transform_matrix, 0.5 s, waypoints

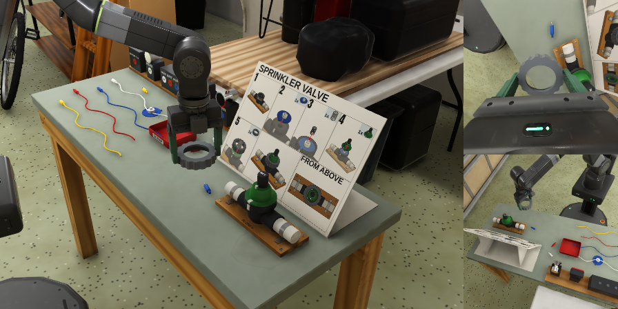R 569 -286 175, 0 0 -100, 99 -12 0, 89. Camera 245 -1141 770, 36 75 -55, 90 -44 0
matrix: 0.123 0.992 0.000 0.569 0.992 -0.123 0.005 -0.286 0.005 0.000 -1.000 0.175; gripper: 0.089

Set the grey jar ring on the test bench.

matrix: 0.417 0.909 0.002 0.538 0.909 -0.417 0.003 -0.260 0.004 0.000 -1.000 0.117; gripper: 0.080
